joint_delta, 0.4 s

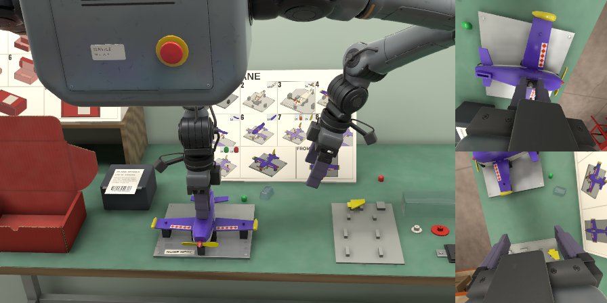R joints 49 69 -91 111 -45 -10 31, 317 -273 952, 0 34 -94, 100 0 0, 94. L joints 55 5 -111 91 -66 -34 85, 252 -19 882, -1 0 -100, -100 0 1, 22. Torso joints 628. Base. Camera -936 -234 1737, 86 11 -50, 9 -99 -5

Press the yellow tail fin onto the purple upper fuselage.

R518460499403447459474460 L528539532598448494565540
